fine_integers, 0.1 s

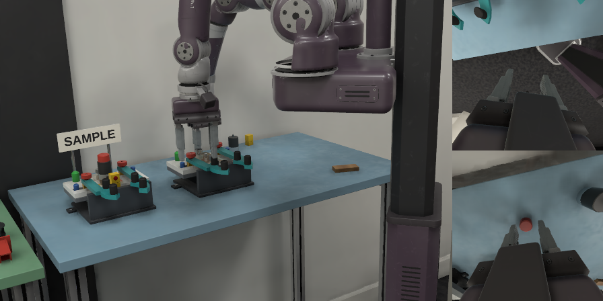R 495 -333 38, 1 0 -100, -65 -76 -1, 44. L 300 181 180, 1 0 -100, -87 -50 -1, 60. Base. Camera -185 1296 527, 34 -90 -27, -94 -34 -5
49545,-33322,3820,-29461,10783,-139,4362,29983,18064,18009,-27173,15711,-130,5980,0,0,0

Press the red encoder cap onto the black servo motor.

49687,-32780,3070,-29543,10809,-107,4362,29969,18081,18009,-27180,15715,-135,5981,3,3,0
